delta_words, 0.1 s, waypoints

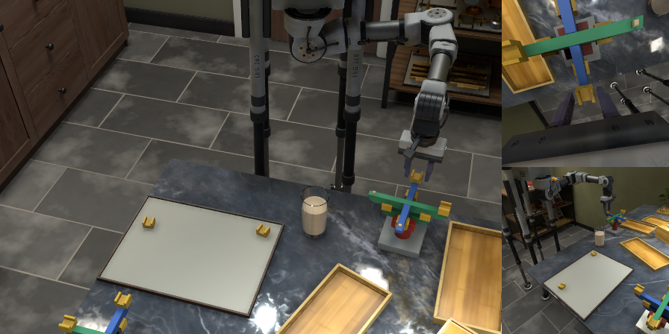R 389 1193 1252, 0 100 0, -92 0 38, 42. Base. Camera 1358, -3 68 74, 100 4 0

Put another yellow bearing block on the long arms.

R up 5 open 4 B500500500
